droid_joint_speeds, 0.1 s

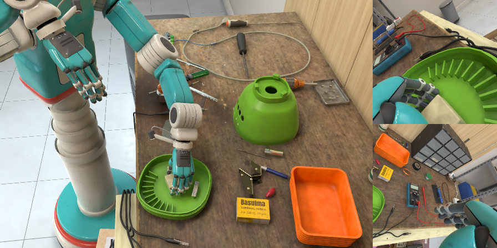R joints 129 51 -80 107 -92 96 -125, 364 -146 347, 0 0 -100, 100 0 0, 63, tips 10 -8 81, 14 69 82, 3 70 83, -8 70 80, -19 69 68. L joints 62 6 -57 50 65 -51 -4, 440 -37 20, -21 -22 -95, -79 61 3, 48, tips 9 0 82, 13 -59 83, 2 -57 84, -9 -55 81, -18 -54 72. Torso joints 255. Camera 788 -404 728, -44 54 -71, 78 63 -1

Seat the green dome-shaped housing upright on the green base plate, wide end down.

[0.00, 0.00, 0.00, 0.00, 0.00, 0.00, 0.00, 0.00, 0.000, 0.000, 0.000, 0.000, 0.000, 0.000, 0.000, 0.000, 0.000, 0.000, 0.000, 0.000, 0.000, 0.000, 0.000, 0.00, 0.00, 0.00, 0.00, 0.00, 0.00, 0.00, 0.01, 0.000, -0.024, 0.002, 0.000, 0.000, 0.000, 0.000, 0.000, 0.000, -0.001, -0.014, 0.003, 0.000, 0.000, 0.000, 0.000]
